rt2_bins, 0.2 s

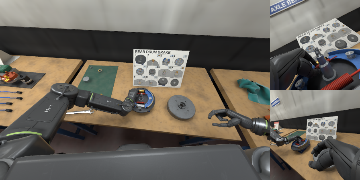R 233 -372 221, -5 76 -64, 100 7 0, 19, tips 12 23 104, 20 55 105, 6 55 105, -8 33 56, -18 33 50. L 498 -50 71, 46 -39 -80, -83 13 -54, 2, tips 13 -29 105, 13 -50 106, 6 -36 62, -8 -34 55, -18 -33 50. Base. Head -3 54. Camera 124 -6 643, 58 -3 -81, -5 -100 0

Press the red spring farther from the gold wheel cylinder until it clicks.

0 128 128 128 128 128 128 193 128 128 128 128 128 128 128 128 128 128 128 128 128 128 128 128 128 128 128 128 128 255 129 120 124 130 141 124 128 128 127 128 128 126 128 128 128 128 128 128 128 128
